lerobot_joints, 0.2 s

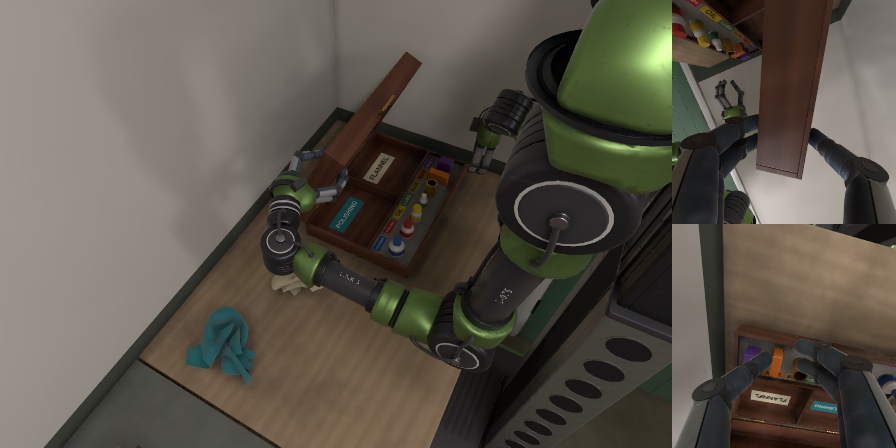R joints 3 -42 140 -38 -78 -106, 250 -294 142, 12 0 -99, -31 95 -4, 25, tips 0 -21 145, 12 20 147, -12 21 147. L joints 2 -1 98 -85 63 -20, 492 5 282, -13 -98 -16, 90 -18 40, 45, tips 0 32 146, 12 -31 146, -12 -29 147. Torso joints 736. Base. Camera 114 593 983, 33 -52 -79, -87 -49 -3
{"right_j1.pos": 2.6, "right_j2.pos": -42.1, "right_j3.pos": 139.6, "right_j4.pos": -37.9, "right_j5.pos": -77.5, "right_j6.pos": -106.4, "right_grip.pos": 20, "right_thumb_x.pos": 0.0, "right_thumb_y.pos": -21.3, "right_thumb_z.pos": 145.5, "right_index_x.pos": 11.5, "right_index_y.pos": 20.2, "right_index_z.pos": 146.9, "right_middle_x.pos": -11.5, "right_middle_y.pos": 20.6, "right_middle_z.pos": 146.5, "left_j1.pos": 2.4, "left_j2.pos": -0.9, "left_j3.pos": 98.5, "left_j4.pos": -85.2, "left_j5.pos": 62.9, "left_j6.pos": -19.6, "left_grip.pos": 36, "left_thumb_x.pos": 0.0, "left_thumb_y.pos": 32.4, "left_thumb_z.pos": 145.5, "left_index_x.pos": 11.5, "left_index_y.pos": -30.6, "left_index_z.pos": 146.1, "left_middle_x.pos": -11.5, "left_middle_y.pos": -29.3, "left_middle_z.pos": 146.6, "t1.pos": 735.8, "forward.pos": 0.0, "left.pos": 0.0, "turn_left.pos": 0.0}

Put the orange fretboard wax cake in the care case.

{"right_j1.pos": 2.6, "right_j2.pos": -42.1, "right_j3.pos": 139.6, "right_j4.pos": -37.9, "right_j5.pos": -77.5, "right_j6.pos": -106.3, "right_grip.pos": 19, "right_thumb_x.pos": 0.0, "right_thumb_y.pos": -21.4, "right_thumb_z.pos": 145.5, "right_index_x.pos": 11.5, "right_index_y.pos": 20.4, "right_index_z.pos": 146.9, "right_middle_x.pos": -11.5, "right_middle_y.pos": 20.6, "right_middle_z.pos": 147.0, "left_j1.pos": 2.5, "left_j2.pos": -3.3, "left_j3.pos": 99.7, "left_j4.pos": -82.4, "left_j5.pos": 64.1, "left_j6.pos": -25.8, "left_grip.pos": 24, "left_thumb_x.pos": 0.0, "left_thumb_y.pos": 22.2, "left_thumb_z.pos": 143.2, "left_index_x.pos": 11.5, "left_index_y.pos": -20.0, "left_index_z.pos": 143.7, "left_middle_x.pos": -11.5, "left_middle_y.pos": -21.4, "left_middle_z.pos": 145.0, "t1.pos": 735.8, "forward.pos": 0.0, "left.pos": 0.0, "turn_left.pos": 0.0}
